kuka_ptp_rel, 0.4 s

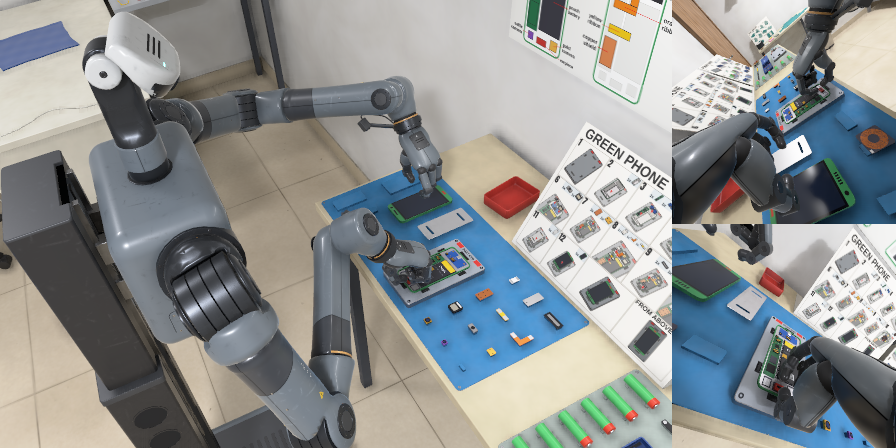R joints 12 24 -52 121 -10 -95 66, 456 -57 22, -1 -2 -100, 99 -16 0, 0, tips 17 34 108, 25 58 109, 6 44 74, -13 40 66. L joints 44 48 -38 96 89 -73 -43, 583 125 87, 0 0 -100, -11 99 0, 22, tips 17 -19 108, 26 -73 110, 6 -44 75, -13 -40 67. Torso joints 682. Base. Camera 71 -787 981, 23 69 -69, 91 -41 -11

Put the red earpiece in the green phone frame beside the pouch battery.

R: PTP_REL {A1 -2.21, A2 1.35, A3 -0.49, A4 2.40, A5 -1.16, A6 -0.05, A7 0.15}
R: GRIP(0.3)
L: PTP_REL {A1 0.04, A2 -0.07, A3 -0.01, A4 -0.19, A5 0.04, A6 -0.02, A7 -0.11}
L: GRIP(22.5)
